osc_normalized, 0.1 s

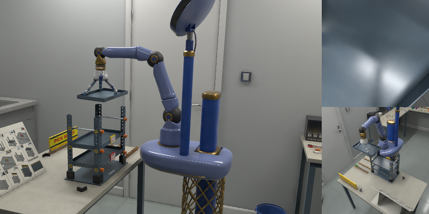R 493 60 393, -1 -1 -100, 100 1 -1, 142, tips 0 -96 132, 96 56 129, -96 55 129. Base. Camera -496 1843 738, 32 -93 -20, -94 -33 3

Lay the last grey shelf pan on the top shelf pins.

[-0.041, 0.113, -0.002, -0.001, 0.004, 0.008, -1.00, 0.000, 0.000, 0.000, 0.000, 0.000, 0.000, 0.000, 0.000, 0.000, 0.000, 0.000, 0.000]
